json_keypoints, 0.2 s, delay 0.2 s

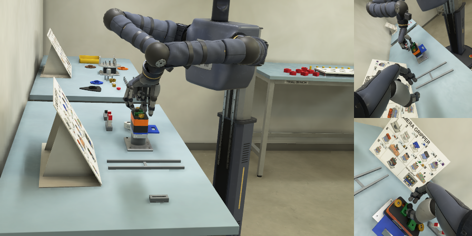R 439 4 1015, 0 0 -100, 97 -23 0, 21, tips 15 29 124, 24 64 126, 6 65 125, -10 41 61, -22 40 55. L 582 291 1087, 0 0 -100, 34 94 0, 26, tips 14 -26 124, 24 -67 125, 6 -67 125, -10 -40 66, -22 -39 60. Base. Camera 1465 1550 1490, -60 -76 -27, -79 60 8
{"right": {"points": [439.4, 4.4, 1134.7, 418.9, 8.8, 1014.8, 458.8, -0.4, 1014.6], "thumb": [15.0, 28.6, 124.3], "index": [23.5, 63.7, 125.6], "middle": [6.2, 65.4, 124.9], "ring": [-9.7, 41.0, 61.1], "little": [-21.7, 40.1, 55.0]}, "left": {"points": [581.3, 291.6, 1207.5, 589.5, 313.0, 1087.4, 573.7, 269.7, 1087.5], "thumb": [14.4, -26.2, 124.0], "index": [23.7, -67.4, 125.2], "middle": [6.1, -67.3, 125.0], "ring": [-10.1, -40.0, 65.8], "little": [-21.6, -38.7, 59.8]}, "base": [0.0, 0.0, 0.000]}

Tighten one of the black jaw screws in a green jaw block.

{"right": {"points": [439.4, 2.5, 1138.6, 422.1, -9.1, 1018.6, 456.3, 14.5, 1018.6], "thumb": [14.6, 28.6, 124.4], "index": [23.5, 64.0, 125.6], "middle": [6.3, 65.4, 124.8], "ring": [-9.6, 40.6, 64.2], "little": [-21.1, 38.9, 59.0]}, "left": {"points": [581.3, 291.0, 1207.7, 589.6, 312.5, 1087.7, 573.7, 269.0, 1087.7], "thumb": [14.3, -26.0, 123.9], "index": [23.7, -67.3, 125.2], "middle": [6.0, -66.8, 125.2], "ring": [-10.2, -39.9, 65.8], "little": [-21.4, -38.7, 59.8]}}
